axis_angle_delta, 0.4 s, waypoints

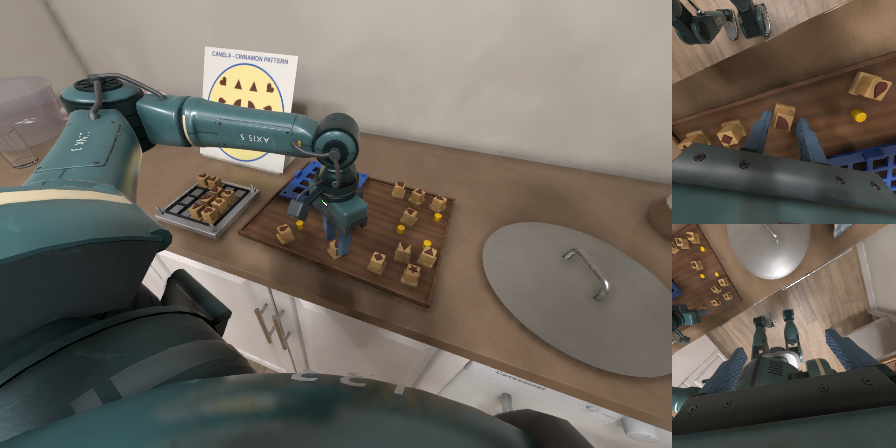R 323 -140 1361, 0 0 -100, 0 -100 0, 110. L 374 256 959, -1 -1 -100, 32 95 -1, 36. Base. Head 37 44. Camera 95 49 1346, 57 43 -70, 60 -80 0

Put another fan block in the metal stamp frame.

right position: 0.0 0.0 0.0
left position: 0.0 0.0 -0.9; rotation: 0.37 -0.78 -0.50 0.2; gripper: 1.3
